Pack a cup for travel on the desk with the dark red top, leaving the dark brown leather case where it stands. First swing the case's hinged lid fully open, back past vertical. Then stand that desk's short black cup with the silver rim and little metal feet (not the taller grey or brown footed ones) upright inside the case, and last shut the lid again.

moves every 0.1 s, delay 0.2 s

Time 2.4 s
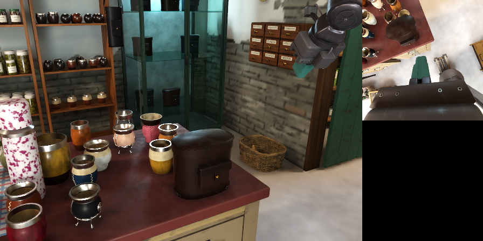C520 R568535439484577562597500526000e601498398

B567495535
R499501500 B566493535
B563491533
B557490530
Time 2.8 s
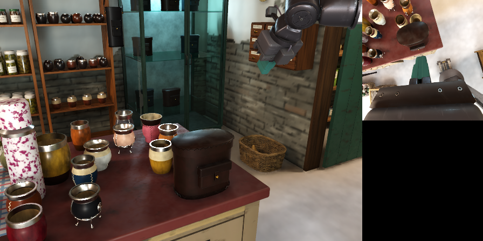C520 R548535452478577560594500535000e586498413

B549491527
B539492522
B529493516
B517496509
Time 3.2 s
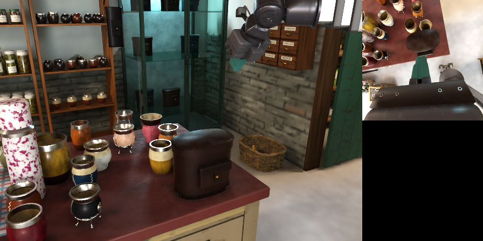C520 R533535462473577558590500543000e572498428

hold
hold
hold
hold
